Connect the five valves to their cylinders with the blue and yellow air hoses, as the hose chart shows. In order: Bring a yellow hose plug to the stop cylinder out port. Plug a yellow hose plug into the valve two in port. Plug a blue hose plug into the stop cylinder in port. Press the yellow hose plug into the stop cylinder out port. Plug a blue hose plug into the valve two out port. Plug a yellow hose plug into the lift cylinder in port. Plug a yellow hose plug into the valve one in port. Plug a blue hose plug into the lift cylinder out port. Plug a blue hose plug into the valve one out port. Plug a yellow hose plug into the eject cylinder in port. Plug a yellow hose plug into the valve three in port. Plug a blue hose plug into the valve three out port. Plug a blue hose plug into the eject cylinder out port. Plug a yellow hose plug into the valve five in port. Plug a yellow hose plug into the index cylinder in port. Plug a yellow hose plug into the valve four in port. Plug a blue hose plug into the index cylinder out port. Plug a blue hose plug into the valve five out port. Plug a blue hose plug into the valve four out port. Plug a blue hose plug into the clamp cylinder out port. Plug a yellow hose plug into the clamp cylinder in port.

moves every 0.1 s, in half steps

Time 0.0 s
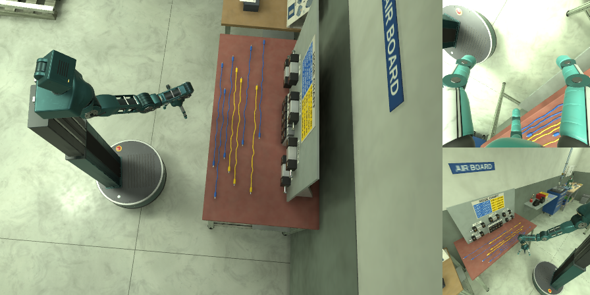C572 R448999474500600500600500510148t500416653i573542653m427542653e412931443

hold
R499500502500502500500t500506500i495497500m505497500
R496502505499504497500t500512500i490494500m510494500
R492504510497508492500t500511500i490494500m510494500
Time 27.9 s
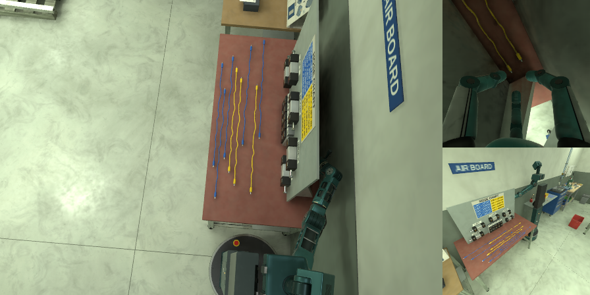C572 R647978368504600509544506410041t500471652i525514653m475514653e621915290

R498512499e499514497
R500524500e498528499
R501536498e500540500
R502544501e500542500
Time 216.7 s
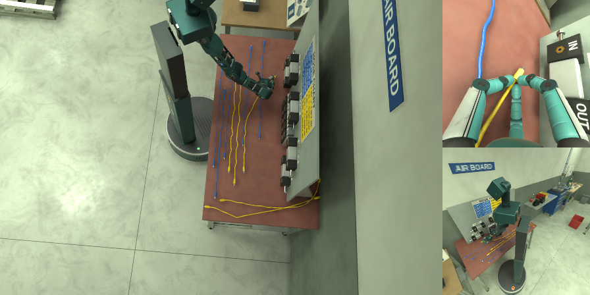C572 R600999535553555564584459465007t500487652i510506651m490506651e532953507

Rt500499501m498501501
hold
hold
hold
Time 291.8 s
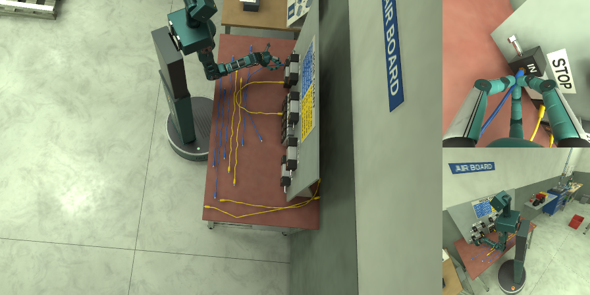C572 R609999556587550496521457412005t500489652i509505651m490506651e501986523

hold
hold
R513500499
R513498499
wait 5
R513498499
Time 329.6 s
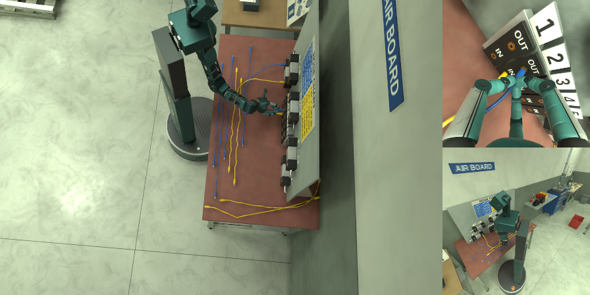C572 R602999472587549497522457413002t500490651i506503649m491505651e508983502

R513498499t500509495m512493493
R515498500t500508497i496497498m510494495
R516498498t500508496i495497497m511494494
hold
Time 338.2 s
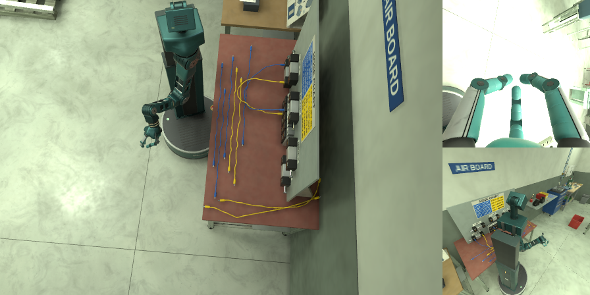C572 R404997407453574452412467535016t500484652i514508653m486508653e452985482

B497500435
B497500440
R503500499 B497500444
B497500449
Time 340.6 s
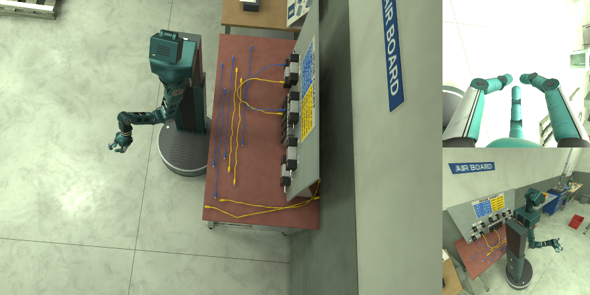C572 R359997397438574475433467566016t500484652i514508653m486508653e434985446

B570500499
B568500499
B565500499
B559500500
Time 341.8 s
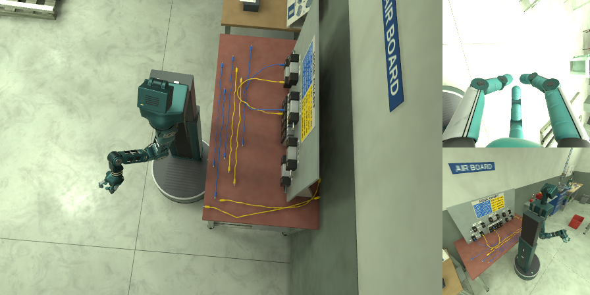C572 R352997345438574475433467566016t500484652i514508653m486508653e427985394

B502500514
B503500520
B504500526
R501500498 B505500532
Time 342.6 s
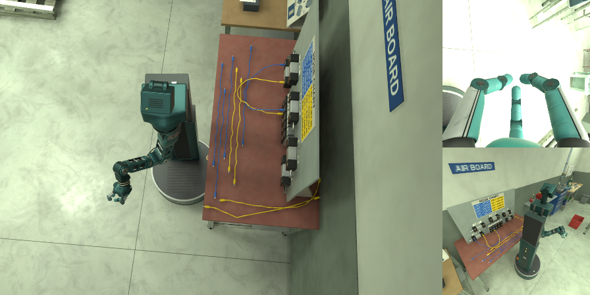C572 R367997326444574464422467553016t500484652i514508653m486508653e432985387

B508501556
B509501562
B510501565
B510501569
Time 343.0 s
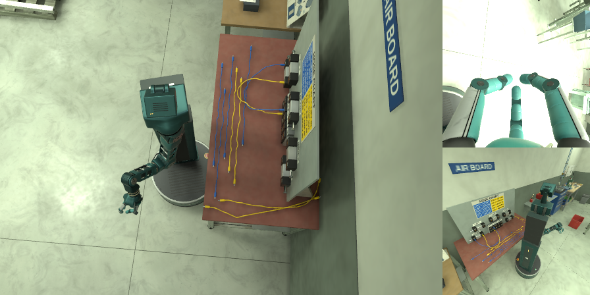C572 R382997311450574456415467541016t500484652i514508653m486508653e439985381

R503500499 B511501572
B511501576
B511501578
B512501581
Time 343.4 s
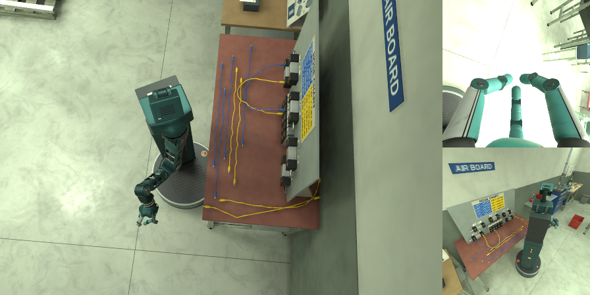C572 R408997295460574446408467522016t500484652i514508653m486508653e448985375

B512501582
B513501585
B513501586
B513501587
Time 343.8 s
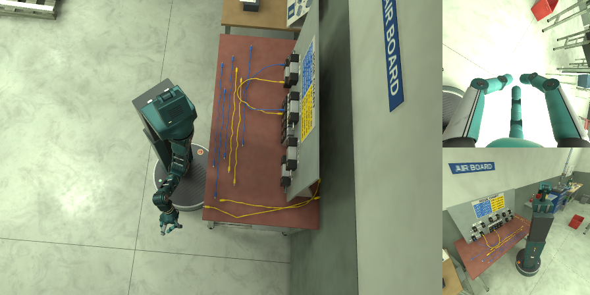C572 R444997283477574437406467496016t500484652i514508653m486508653e459985371

B512501588
B513502589
B513502589
B513502588
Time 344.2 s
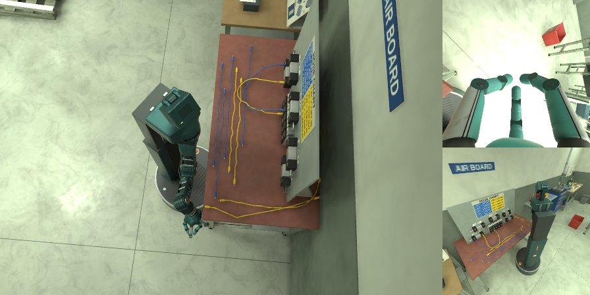C572 R480997281494574433410467471016t500484652i514508653m486508653e472985370

B512502586
B512502585
B512502584
B512502582
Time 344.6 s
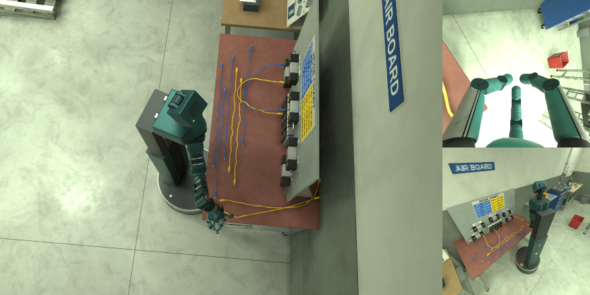C572 R515997289511574434420467450016t500484652i514508653m486508653e484985372

B512501580
B511501577
B511501575
B510501572
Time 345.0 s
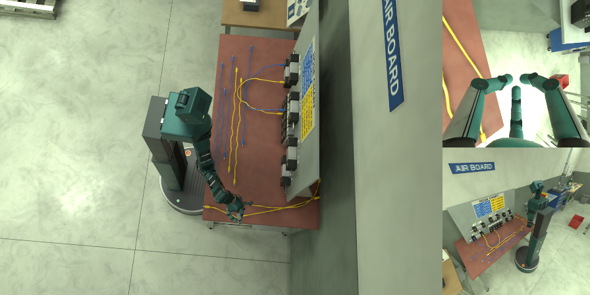C572 R544997302526574438434467433016t500484652i514508653m486508653e494985377

B510501568
B509501565
B509501560
B508501556
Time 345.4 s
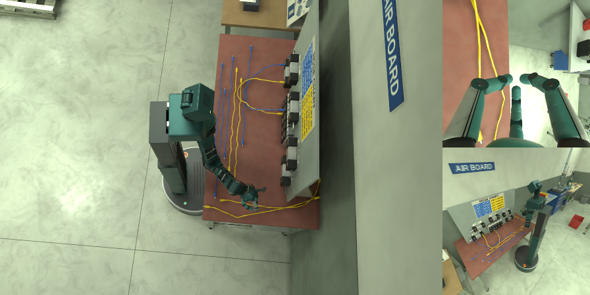C572 R565997319537574444448467421016t500484652i514508653m486508653e502985383

R498500499 B507501551
B506501547
B506501542
B505501537
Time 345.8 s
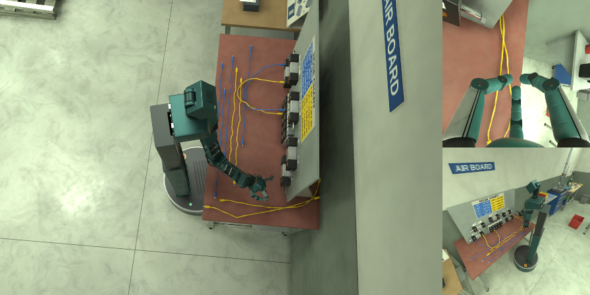C572 R576997332544574449458467415016t500484652i514508653m486508653e507985388

B504501531
B503501525
B503501520
R499498497 B502501514
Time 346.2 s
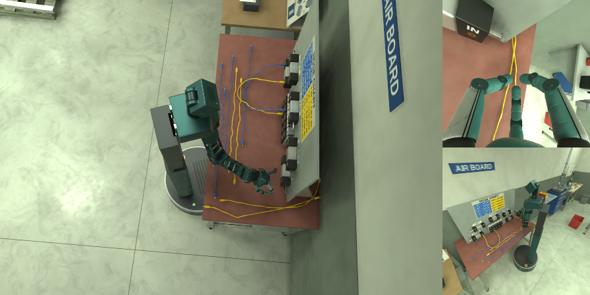C572 R584997342548574453466467412016t500484652i514508653m486508653e509985391

B501501509
hold
hold
R498500499
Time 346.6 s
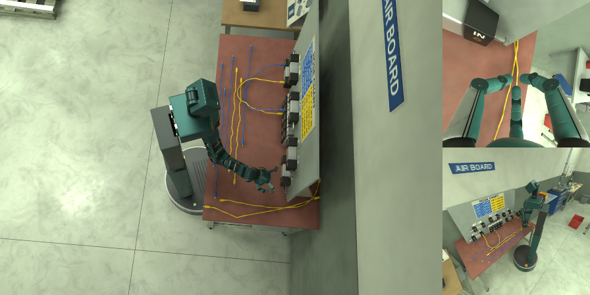C572 R585997343549574454468467411016t500484652i514508653m486508653e510985391

hold
hold
R499502508498498499500 B500500500
R496506520499494497500
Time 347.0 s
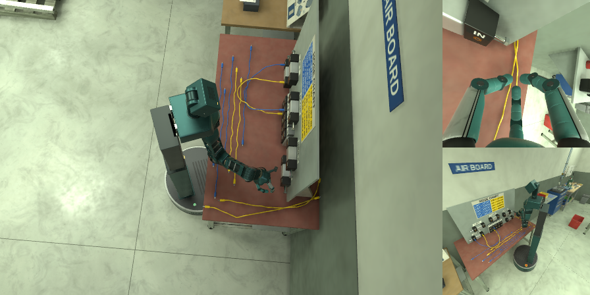C572 R585997344549574454468466411016t500484652i514508653m486508653e509985392

R495512541498486495500
R494516560495480491500
R492518574493476491500
R491520583493474491500
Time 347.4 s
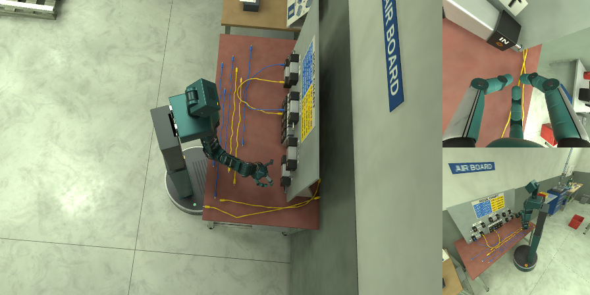C572 R584999355558570459478465409016t500484652i514508653m486508653e501987399

R492522585495472491500
R494522586495474490500
R496518587495474490500
R498516587497474492500
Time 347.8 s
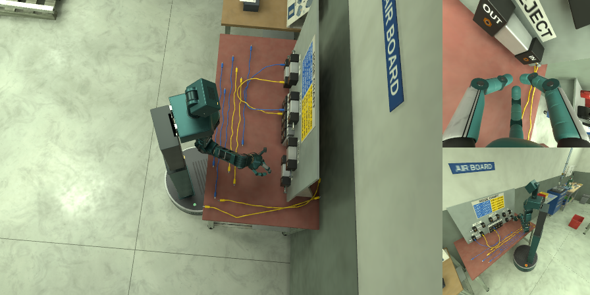C572 R582999374570564468493462408016t500484652i514508653m486508653e489987408

R499512590496476494500
R501510591498478495500
R501508591498478493500
R502506589498478493500
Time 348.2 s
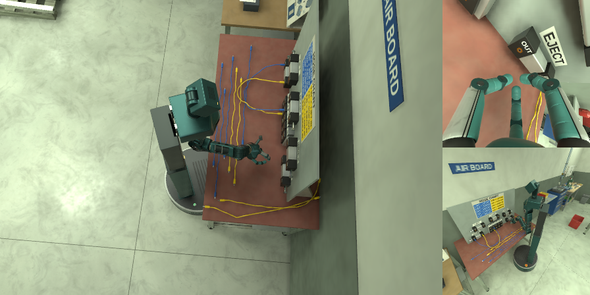C572 R583999393577560479506460409016t500484652i514508653m486508653e480986410

R501506586498478493500
R501506586500478494500
R500508588501478496500
R502506589501480496500
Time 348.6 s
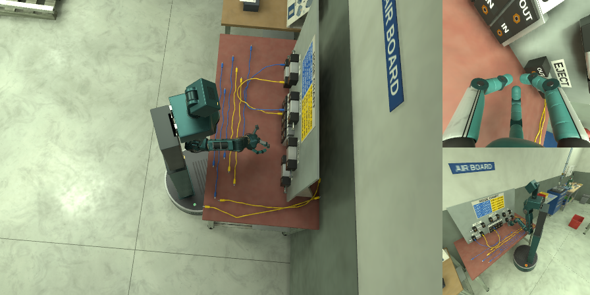C572 R583999410582557489517458411016t500484652i514508653m486508653e475985406

R502504582501482496500
R503502570501484498500
R503502548501488498500
R504500529501492498500
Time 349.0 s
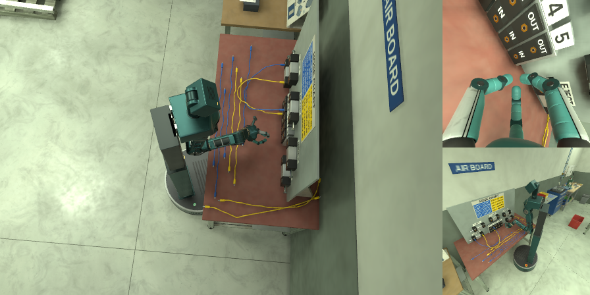C572 R583999427584555499527458413016t500484652i514508653m486508653e476985401

R500500515
hold
hold
hold
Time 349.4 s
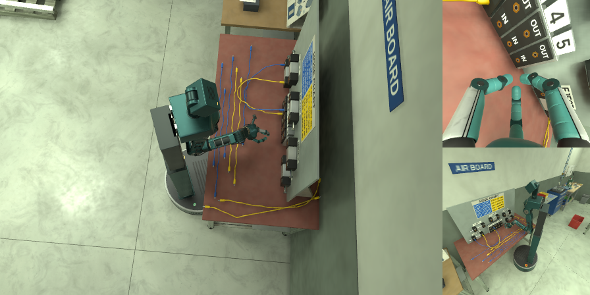C572 R583999429584554501528458414016t500484652i514508653m486508653e477985401

R499496508500498500500
R497492518500494500500
R494484538500488500500
R489478556500484500500
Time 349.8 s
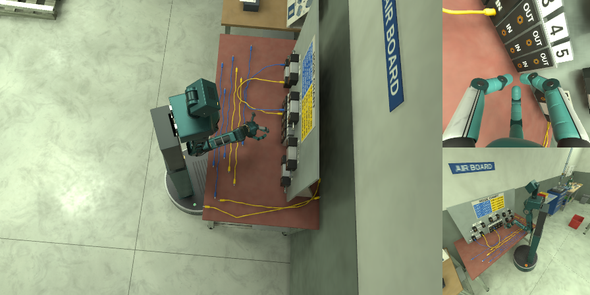C572 R582999435584554506533458416016t500484652i514508653m486508653e478985400

R485474571500478500500
R483474581502476501500
R482478585502474501500
R480482584500472500500
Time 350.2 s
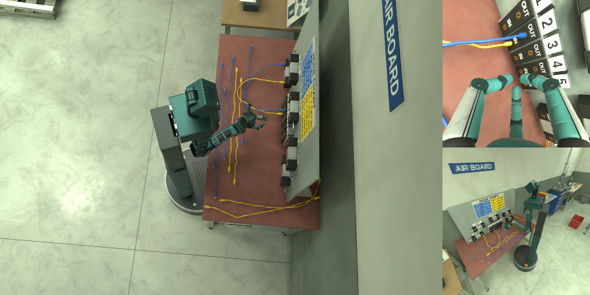C572 R579999450582554518545458421016t500484652i514508653m486508653e483986399

R479486586500470500500
R477488586502470501500
R475494585502470501500
R471498585499468502500
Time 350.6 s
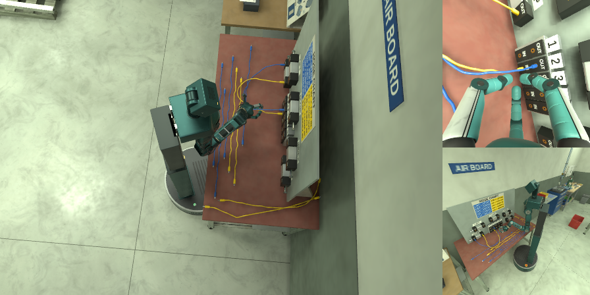C572 R574999468576554535561459432016t500484652i514508653m486508653e490987402

R466502587499466502500
R462504590500464500500
R462512590502462501500
R465516589502460501500
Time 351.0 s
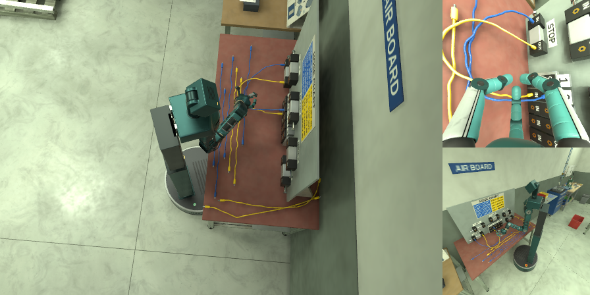C572 R565999488565555553576458450016t500484652i514508653m486508653e497987407

R465516585500462500500
R462516580500464500500
R462518575500466500500
R466518570500468500500
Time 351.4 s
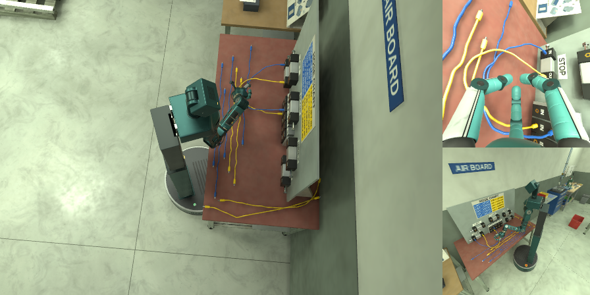C572 R557999505549555568586458471016t500484652i514508653m486508653e503986414

R471516562501470503500
R476518555501472503500
R475518553500474500500
R473518552500476500500
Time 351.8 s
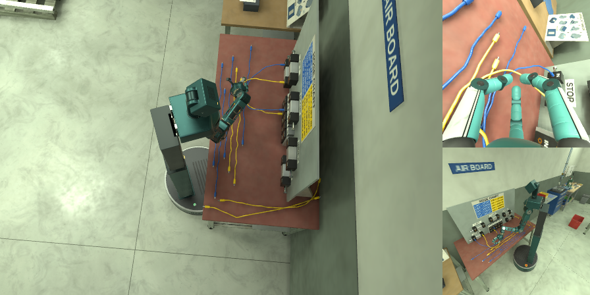C572 R550999520532555577591458492016t500484652i514508653m486508653e507984421

R477520549500478500500
R479522548500478500500
R480524546500478500500
R481526544500478500500
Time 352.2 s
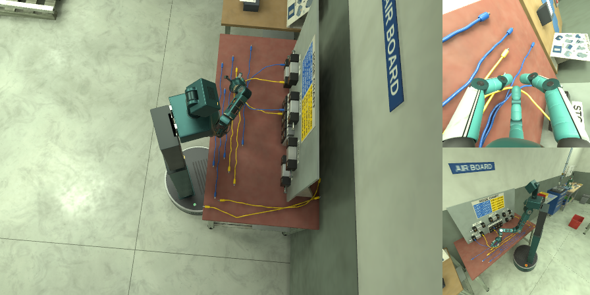C572 R545999530520554582591458506016t500484652i514508653m486508653e511982429

R482528540500480500500
R485530537500482500500
R486530531499484502500
R487526523499488502500
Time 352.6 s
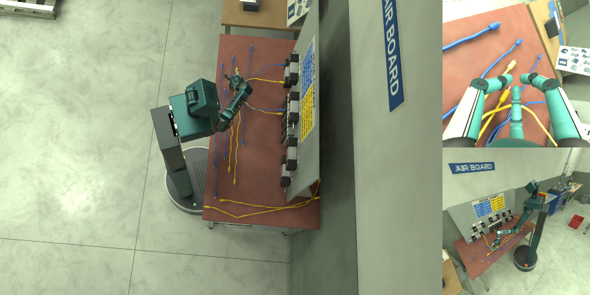C572 R541999537509555583590459517016t500484652i514508653m486508653e515978436

R490520515500492500500
R494512509
R497506503500498500500
hold
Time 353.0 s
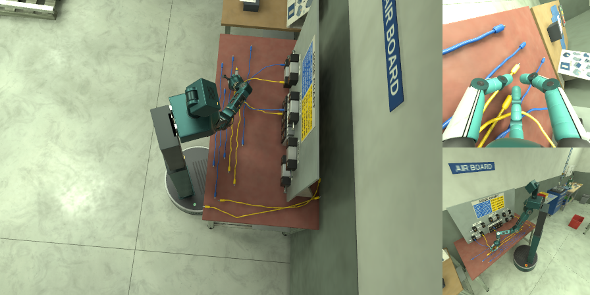C572 R540999539506554584589459520016t500484652i514508653m486508653e516977438

hold
hold
R503502503
R503506510498498499500
R502510518
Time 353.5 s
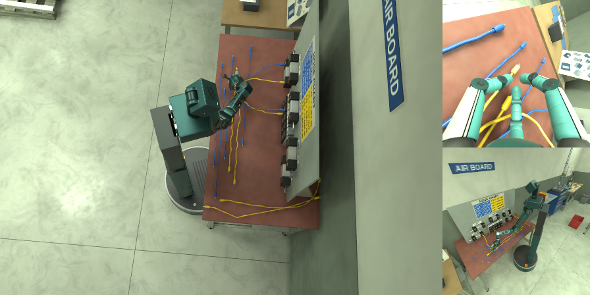C572 R540999540506555583589459521016t500484652i514508653m486508653e517976440

R504514523500498500500
R505516526500498500500
R506518524
R505518521500498500500
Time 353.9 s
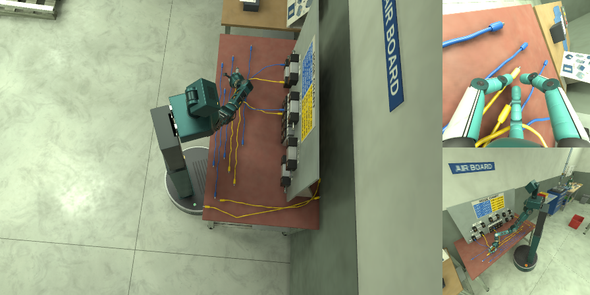C572 R541999545505555583588459522016t500484652i514508653m486508653e520972445

R503516514
R501514509
R500512506
R499512502
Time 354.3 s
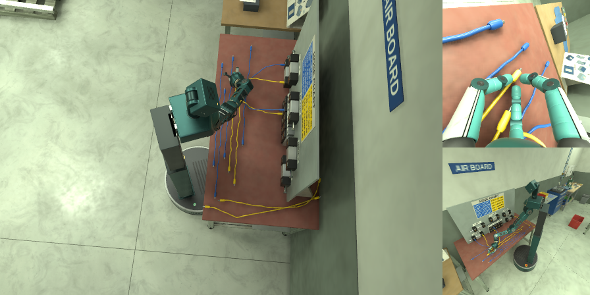C572 R541999548505554584588458522015t500484652i514508653m487507652e522969449

hold
R499510497m498501500
hold
Rm497502501
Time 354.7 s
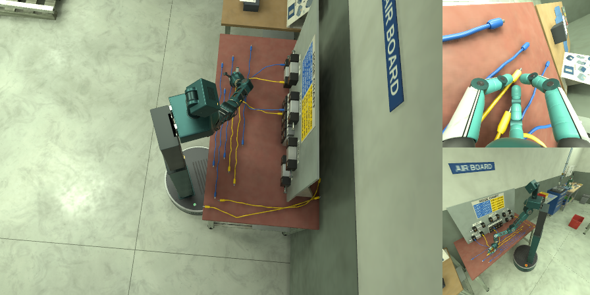C572 R542999548505555584588458522014t500484652i514508653m488507651e522968450

hold
Rm495503502
hold
hold
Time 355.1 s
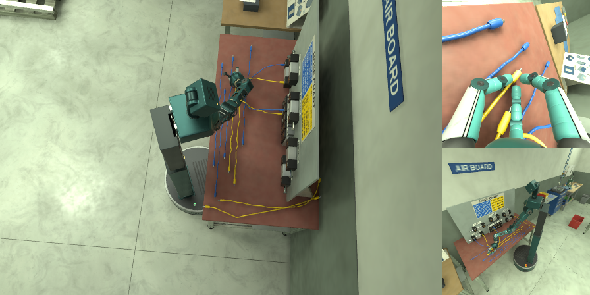C572 R541999548505555584588458523015t500484652i514508653m487508652e522968450

R498506495
R498504495m496503502
hold
Rm496502501
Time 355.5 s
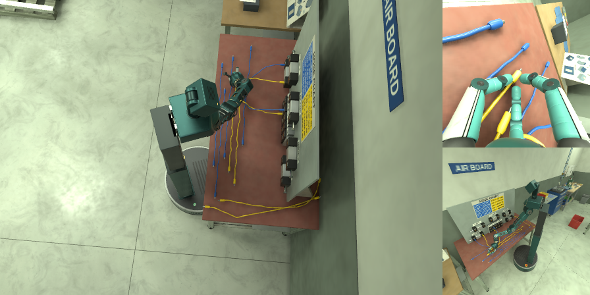C572 R541999548505555584588458523017t500484652i514508653m485508653e522969450

hold
hold
hold
hold
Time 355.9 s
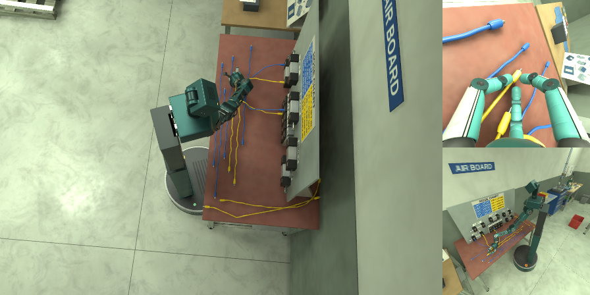C572 R541999548505555584588458523017t500484652i514508653m484509653e522969450

Rm499501501
R499504497497502501500t500501499i498499499m501499499
R499506497t500505498i494496497m506496497
R499506497493502502500t500509496i488493494m512493494
